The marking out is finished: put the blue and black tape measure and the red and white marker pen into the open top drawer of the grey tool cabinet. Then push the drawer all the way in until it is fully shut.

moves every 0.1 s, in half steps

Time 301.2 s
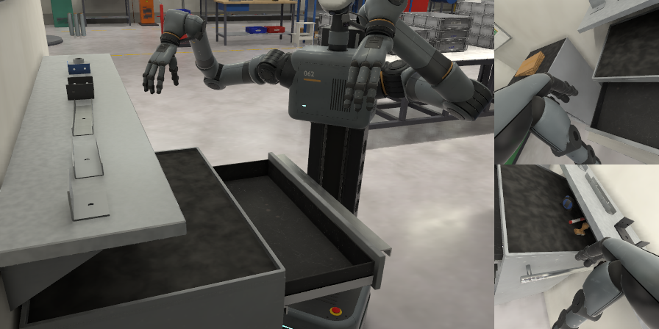C524 R436590613500600500458500409096t517487622i529606624m506607625r482607621e473600698 L565565495500600500543500590096t517513622i529394623m506393625r482393621e644576531

hold
R498508489499498503500t500505502i499494501m500494500r501494500
R497522473497496507500t500511502i499489501m500488500r501488500
R492538452493492512500i499489501m500488500r501489500
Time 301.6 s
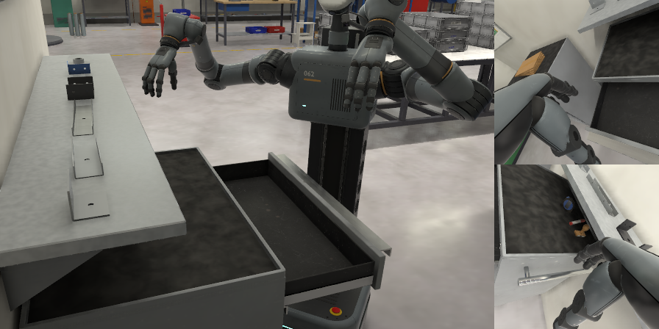C524 R435593609497600499460497409086t517495624i528597625m506598625r483598621e473600698 L565565495500600500543500590096t517513622i529394623m506393625r482393621e644576531

R487552434488490518500t500511500i499489500m500488500r501489500
R485558423484488523500t500509500i500495500m500495500r500495500
R487558420481488525500t500503500i500496500m500495500r500495500
R492558416479490526500i500499500m500499500
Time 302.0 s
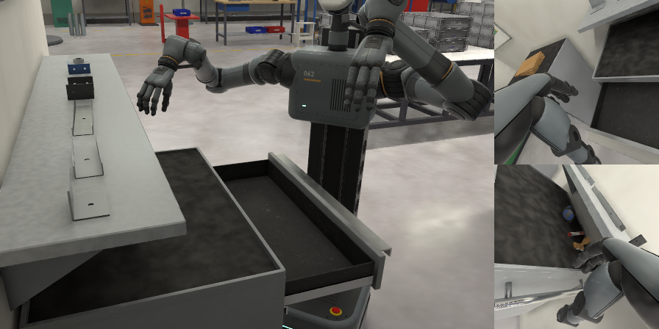C524 R432604594483598488468483407070t517504624i527590625m506590625r484590621e473604697 L565565495500600500543500590096t517513622i529394623m506393625r482393621e644576531

R495554414481492525500t500506500i500496500m500497500
R499548412482494524500t500501500i500499500m500499500r500499500
R498546410483494526500t500505500i500497500m500498500
R501540408486498526500t500499500i500501500m500499500
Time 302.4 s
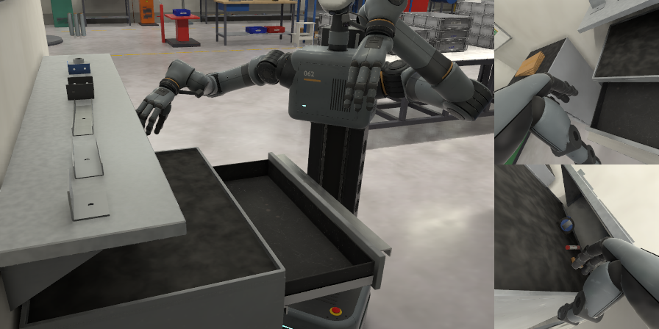C524 R430616572464590475478466409064t517507624i527587625m506588625r484588621e471607692 L565565495500600500543500590096t517513622i529394623m506393625r482393621e644576531

R504534406492502524500m500500499
R511526401497504524500m500501500
R513520397501508523500
R517514395506514523500
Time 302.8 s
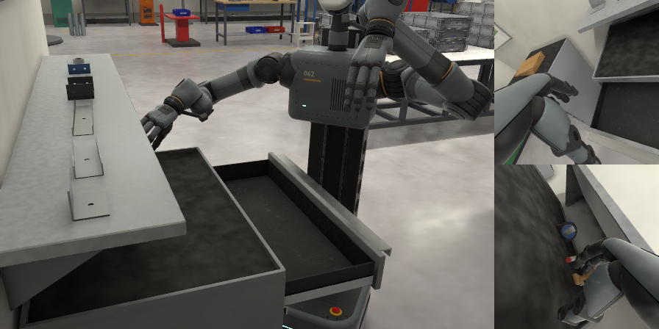C524 R431621551448582477480462410066t517506624i527588625m506589625r484588621e464612674 L565565495500600500543500590096t517513622i529394623m506393625r482393621e644576531

R521508395509518521500
R525502394512520518500
R527498393515522519500
R526496391515524519500
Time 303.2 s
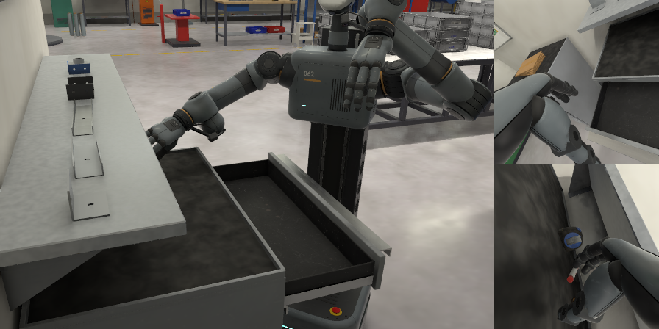C524 R435622531436577493472468410066t517506624i527588625m506589625r484588621e462616643 L565565495500600500543500590096t517513622i529394623m506393625r482393621e644576531

R525496390515522519500
R522500392512518518500
R516502398509516518500
R504502406507510514500
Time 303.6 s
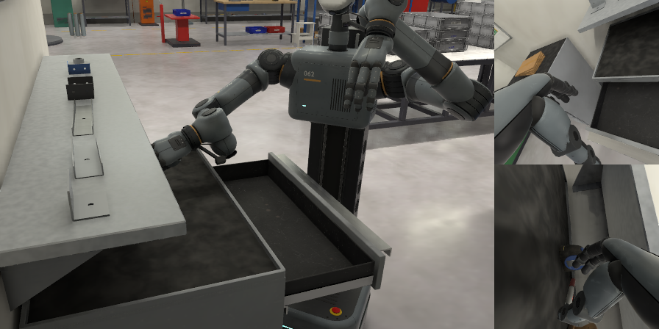C524 R439622506426566512461473412066t517506624i527588625m506589625r484588621e471613612 L565565495500600500543500590096t517513622i529394623m506393625r482393621e644576531

R490502413504502509500
R479502422501498504500
R474498436498494501500
R476498453498494501500
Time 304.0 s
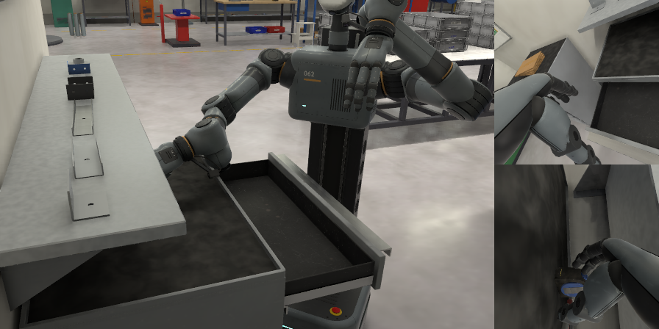C524 R435622491424564512463473411066t517506624i527588625m506589625r484588621e480606597 L565565495500600500543500590096t517513622i529394623m506393625r482393621e644576531

R483498471498494501500
R490500485497496499500
hold
hold
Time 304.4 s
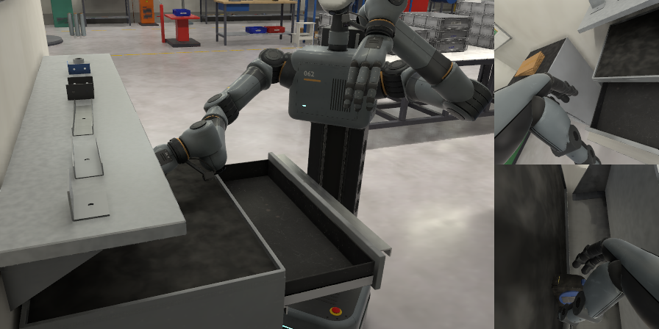C524 R432622487424564510465472411066t517506624i527588625m506589625r484588621e483604594 L565565495500600500543500590096t517513622i529394623m506393625r482393621e644576531

R497500499
R486502493
R473506484498500501500
R458510485498502501500
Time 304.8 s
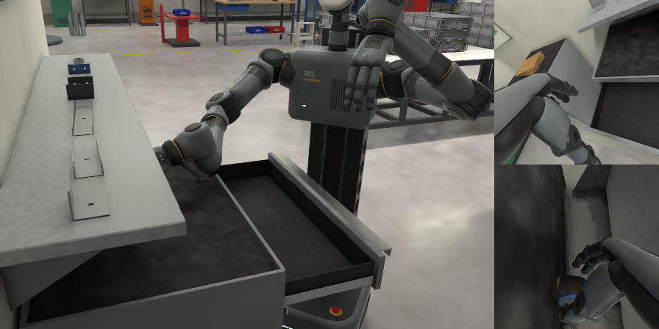C524 R428623485423563510465471411066t517506624i527588625m506589625r484588621e484603592 L565565495500600500543500590096t517513622i529394623m506393625r482393621e644576531

R450508490498502501500
R451508499
R458508509498500501500
R471506510
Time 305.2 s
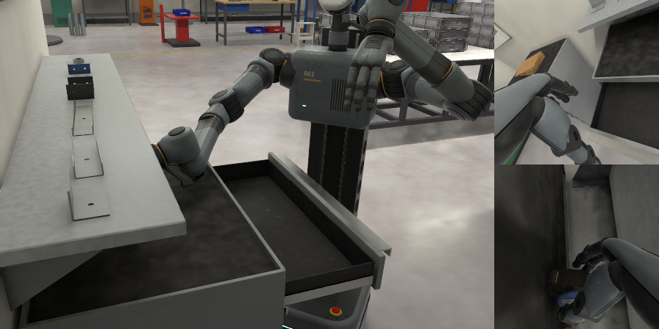C524 R418625485423563510464471411066t517506624i527588625m506589625r484588621e487600589 L565565495500600500543500590096t517513622i529394623m506393625r482393621e644576531

R481504508
hold
hold
hold
hold
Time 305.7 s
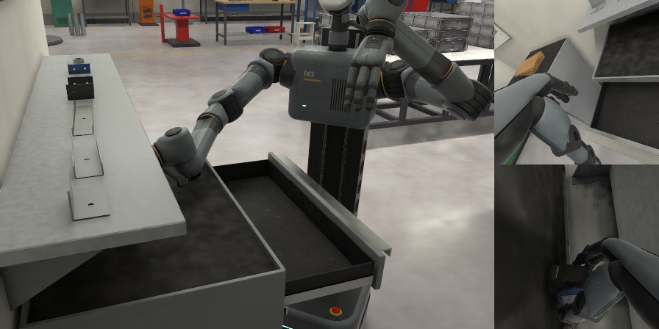C524 R417625486423563510464470411066t517506624i527588625m506589625r484588621e486600589 L565565495500600500543500590096t517513622i529394623m506393625r482393621e644576531

Rt500501500i500498500m500497500r500497500
Rt500506500i499492500m500492500r501492500
Rt500510500i499489500m500488500r501488500
Rt500510500i499489500m500488500r501488500
Rt500509500i499488500m500488500r501488500
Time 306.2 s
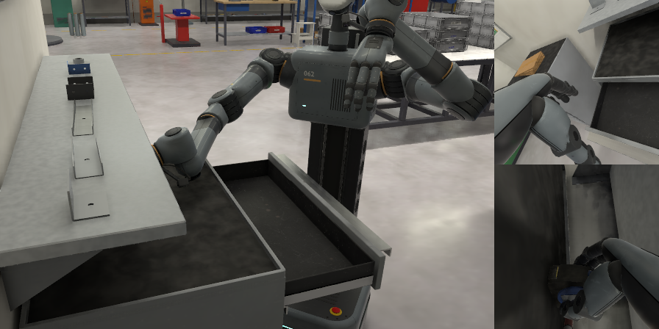C524 R417625486423563510464470411050t517513624i526579625m506579625r485579621e486600589 L565565495500600500543500590096t517513622i529394623m506393625r482393621e644576531

Rt500509500i499487500m500488500r501488500
Rt500509500i499487500m500488500r501494500
Rt500504499i500496499m500499499r500498499
Rt501517496i500494497m500498498r500495498
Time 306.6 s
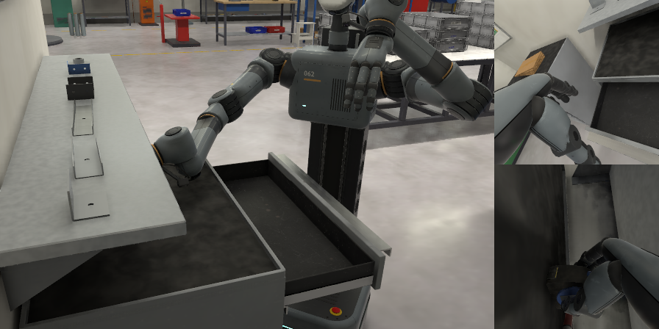C524 R417625486423563510464470411031t517518624i525564625m506567625r485571622e486600589 L565565495500600500543500590096t517513622i529394623m506393625r482393621e644576531

Rt502530491i499489495m500494496r500494498
Rr500495499
R500500500t503531490i499487495m500492497r500494498
hold
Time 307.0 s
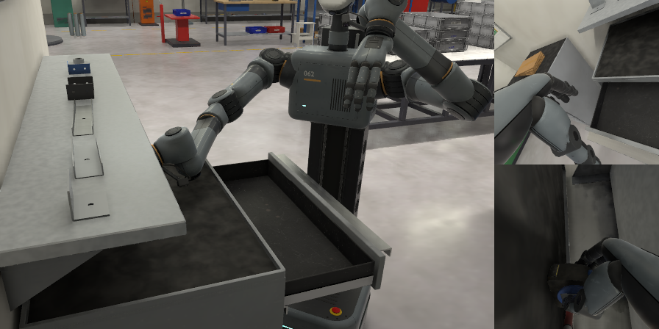C524 R417625486423563510464471411028t517521623i525564624m506568624r485571621e486600589 L565565495500600500543500590096t517513622i529394623m506393625r482393621e644576531

Ri499486495
Rt502529490r500495499
R502500499
R511494498499500503500
R525486498501500504500
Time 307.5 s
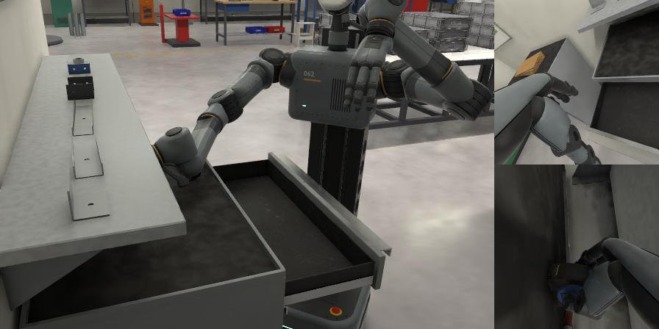C524 R417625486423563510464470411028t517522623i525564624m506568624r485571621e486600589 L565565495500600500543500590096t517513622i529394623m506393625r482393621e644576531

R542478498502496506500
R558474497503492508500
R565478500504488509500e477512523
R567486503504484507500
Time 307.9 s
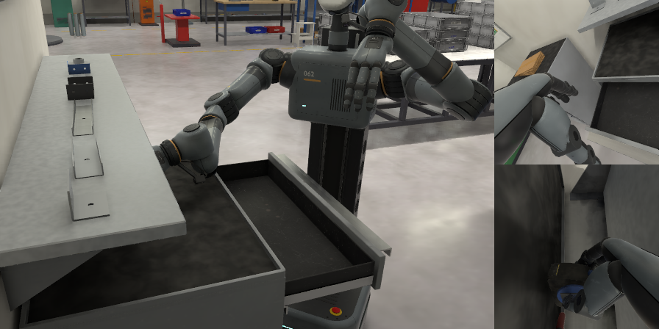C524 R429621485419558507471470409028t517522623i525564624m506568624r485571621e482603593 L565565495500600500543500590096t517513622i529394623m506393625r482393621e644576531

R568494505504478502500
R573496504504474502500
R580496509504470502500
R587494512503466501500
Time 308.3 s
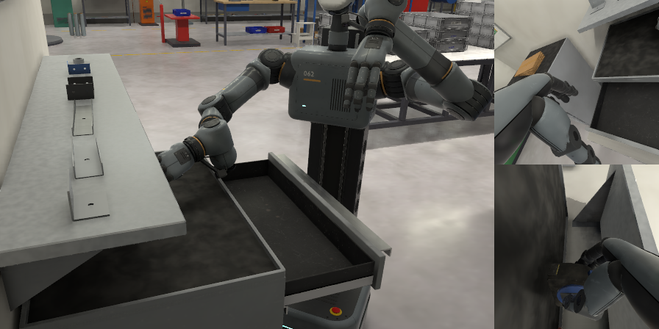C524 R445620485418556492490472404028t517522623i525564624m506568624r485571621e477608601 L565565495500600500543500590096t517513622i529394623m506393625r482393621e644576531

R591492514502464499500
R591488514502464499500e476508533
R595486516502466499500e478504529
R600484517499464498500e483504526
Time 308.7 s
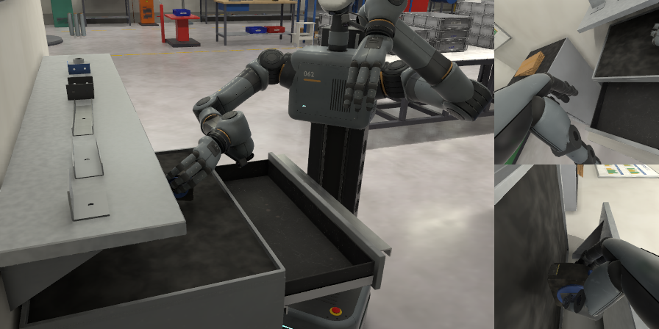C524 R463618487422556473513473405028t518522623i525564624m506568624r485571621e472611609 L565565495500600500543500590096t517513622i529394623m506393625r482393621e644576531

R600482517499464498500
R600480520499464498500
R600486520499466498500
R598492517501464497500
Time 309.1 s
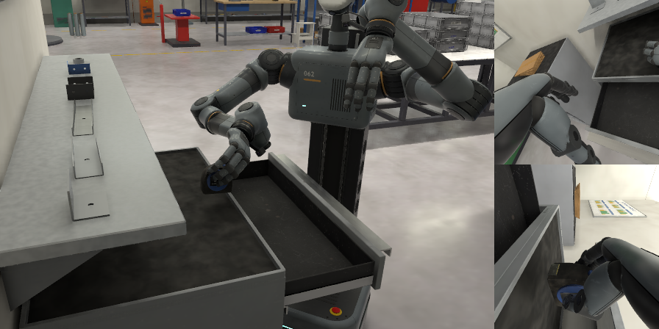C524 R488615491434557451541472413027t518522623i525564624m506568624r485571621e470612613 L565565495500600500543500590096t517513622i529394623m506393625r482393621e644576531

R594502512501464497500
R592514508502464499500
R587532504504464499500e500500500
R579548503504464499500e500502500
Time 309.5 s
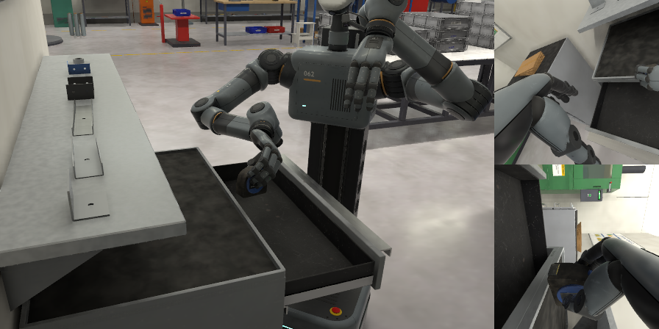C524 R509619492450558436563473427027t518522623i525564624m506568624r485571621e470613614 L565565495500600500543500590096t517513622i529394623m506393625r482393621e644576531

R566562502506466501500
R557574498508468502500
R548584497508470502500
R537586497508474502500t501528491m500491497r501495499
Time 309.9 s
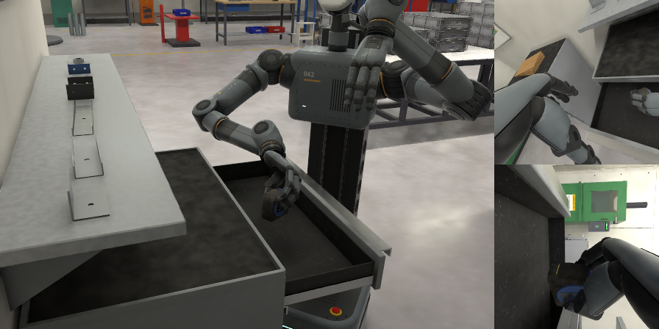C524 R521632491464561429577477441027t518522623i525564624m506568624r485571621e471615613 L565565495500600500543500590096t517513622i529394623m506393625r482393621e644576531

R525576498507480500500
R517560496506486501500
R511546498506490501500
R504532499503494501500
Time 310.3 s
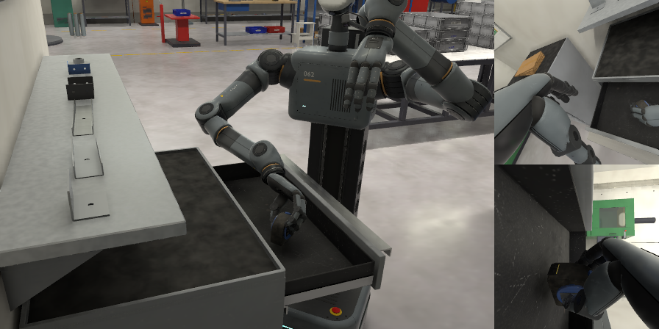C524 R527649490474564428585481452027t517522623i525564624m506568624r485570621e473616612 L565565495500600500543500590096t517513622i529394623m506393625r482393621e644576531

R502522503
R501512504500498500500
hold
R498500501
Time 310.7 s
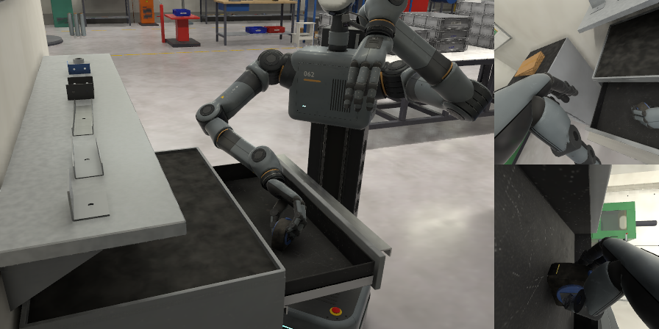C524 R527653491475564428586481453027t517522623i525564624m506567624r485570621e474618612 L565565495500600500543500590096t517513622i529394623m506393625r482393621e644576531

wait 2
R500500500t500515497i500493498m500496499r500497499
Rt500499500i500499500m500499500r500499500
Ri500501500m500501500r500501500
Rt500499500i500502500m500502500r500502500
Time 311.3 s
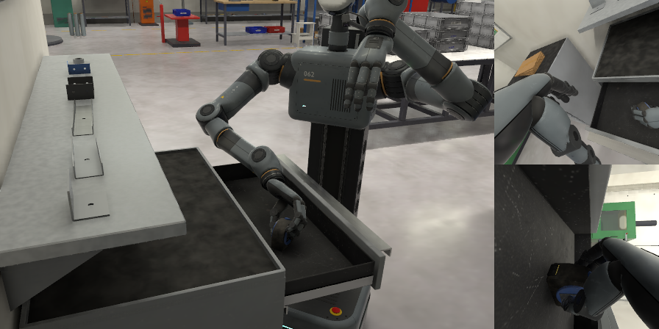C524 R527653491475564428586481453032t518519623i525566624m506569624r485571621e474618612 L565565495500600500543500590096t517513622i529394623m506393625r482393621e644576531

Rt500499500i500502500m500503500r500503500
Rt500499500i500503500m500503500r500503500
R500500500t500494499i501510500m500508500r499508500
Rt500490500i501515501m500513501r499513500
Rt499491500i501514501m500512500
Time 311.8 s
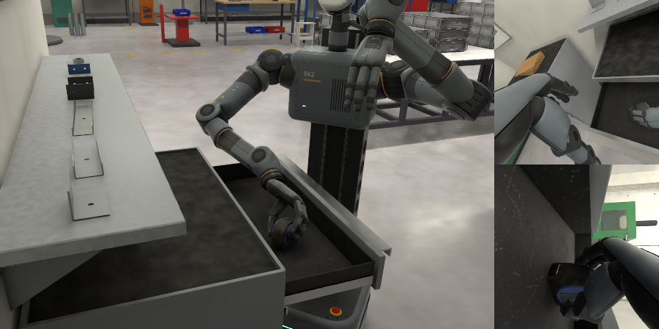C524 R527653491475564428586481453046t517514623i526576624m506577624r484580621e474618612 L565565495500600500543500590096t517513622i529394623m506393625r482393621e644576531

Rr500505500
Ri500504500m500503500
hold
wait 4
R500494500502500499500
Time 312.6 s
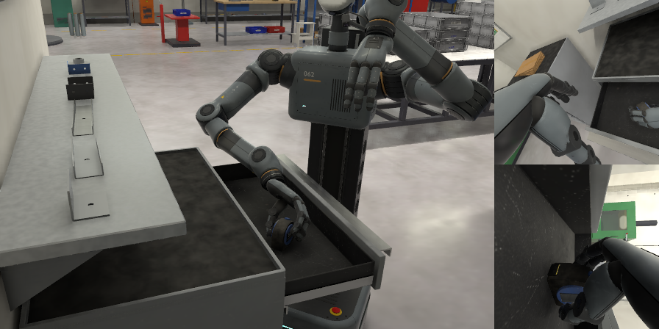C524 R527653491475564428586481453060t517508623i527585625m506585625r484585621e474618612 L565565495500600500543500590096t517513622i529394623m506393625r482393621e644576531

R499484498505502497500
R496468498508504494500
R493450497512506489500
R491446497511508488500
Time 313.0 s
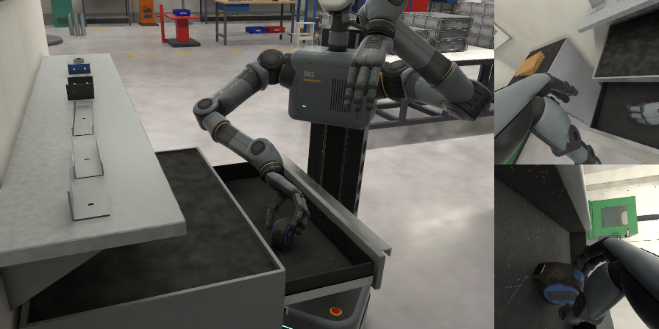C524 R527648490476568431585480451060t517508623i527585625m506585625r484585621e471611610 L565565495500600500543500590096t517513622i529394623m506393625r482393621e644576531

R492454498509508489500
R493472500507504493500
R497488499503502498500
hold
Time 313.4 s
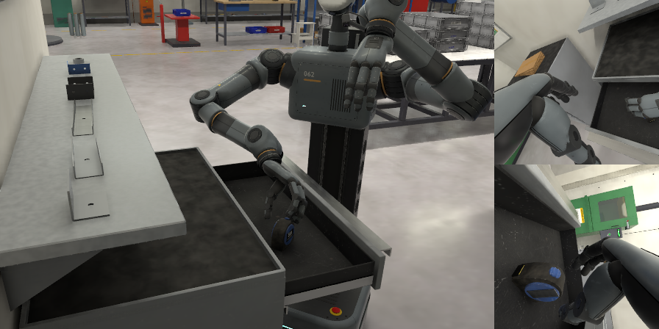C524 R525640490477574437581478445060t517508623i527585625m506585625r484585621e469605609 L565565495500600500543500590096t517513622i529394623m506393625r482393621e644576531

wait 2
Ri500501500
Rt500495501i501507501m500504500r501494499
Rt500488501i501513501m500511501r502474490
Rt500482499i502518499m500517500r503458466
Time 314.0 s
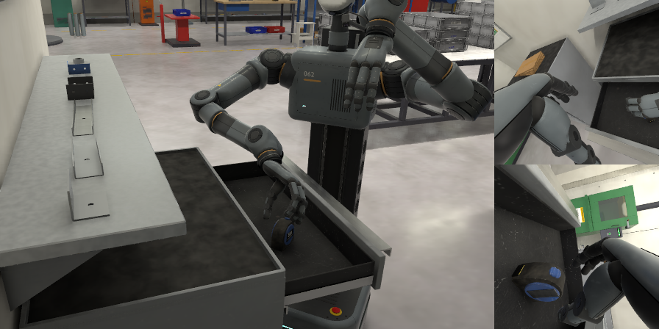C524 R525640490477574437581478445067t516505624i527590626m506587625r484581620e469605609 L565565495500600500543500590096t517513622i529394623m506393625r482393621e644576531

Rt501485498i501511499m500517500r502465452
Ri501507498m500511499r501484460
hold
Rr500500493
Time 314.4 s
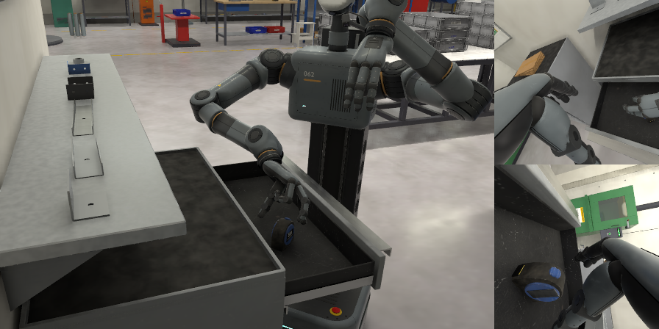C524 R525640490477574437581478445096t517488622i529603624m506606625r487540569e469605609 L565565495500600500543500590096t517513622i529394623m506393625r482393621e644576531

Rt500499500r500500498
R497490499502502496500t500504501i500496500m500494500
R490472499504508492500t500510501i499490500m500489500
R479454502508514487500t500514502i499490500m500488500e487466499
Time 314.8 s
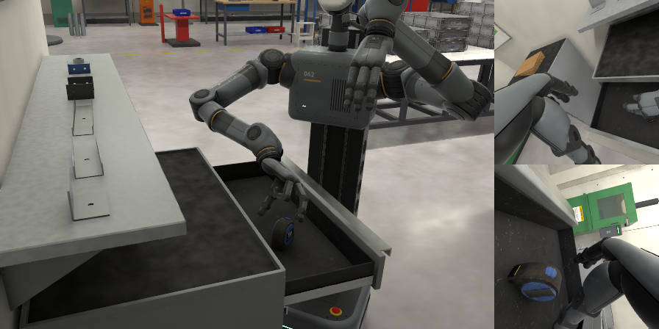C524 R524638490478575438579477444096t517489622i528600626m506603625r487540567e468604608 L565565495500600500543500590096t517513622i529394623m506393625r482393621e644576531

R472438502512520482500t500512501i499493499m500488500
R465430502513526479500i499493499m500488500
R463434506513528479500i499490499m500488500
R460438508511528481500t499503498i499489500m500488500
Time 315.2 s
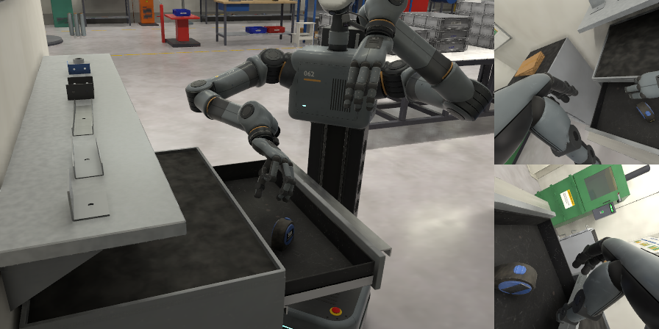C524 R517623491480584450563472427065t517504624i527586625m506585625r487540567e465596609 L565565495500600500543500590096t517513622i529394623m506393625r482393621e644576531

R458444506509530482500t499508499i499488500m500489500
R458448506507530481500t500510500i500495500m500495500
R457452507507532481500t500511500i500495500m500496500
R456458510507532481500t500503500
